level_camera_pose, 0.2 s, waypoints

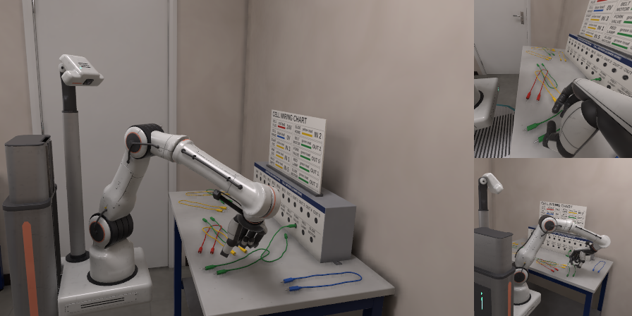R -13 506 1008, -40 91 11, 26 0 96, 9, tips 24 45 154, 25 88 157, 9 62 105, -14 57 94, -30 56 84. Base. Camera 573, 1 20 98, 100 -4 0
R497627502460591511526500596009t500500500i500500500m500500500r500500500l500500500 B500500500

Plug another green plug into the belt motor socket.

R494630502457590507515500599009
